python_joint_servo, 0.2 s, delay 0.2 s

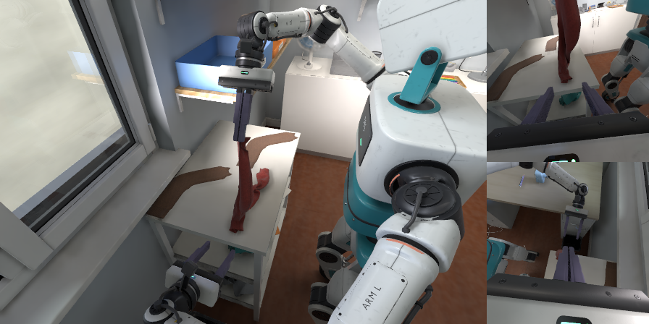R joints 124 12 -99 78 -42 67 -30, 440 113 1189, -3 53 -85, 100 5 0, 2. L joints 60 64 -82 70 -31 76 -108, 455 274 887, -2 -88 -47, -100 3 0, 69. Torso joints 375. Base. Camera 254 578 1545, 27 -70 -66, -94 -34 -2
right.servo_j([2.159, 0.212, -1.723, 1.365, -0.731, 1.176, -0.525])
right.gripper.move(0.002)
left.servo_j([1.054, 1.119, -1.439, 1.222, -0.539, 1.323, -1.887])
left.gripper.move(0.069)
torso.move(0.375)
base.move(0.000, 0.000, 0.000)

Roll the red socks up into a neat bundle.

right.servo_j([2.133, 0.219, -1.739, 1.409, -0.756, 1.128, -0.515])
right.gripper.move(0.005)
left.servo_j([1.061, 1.121, -1.442, 1.243, -0.554, 1.305, -1.869])
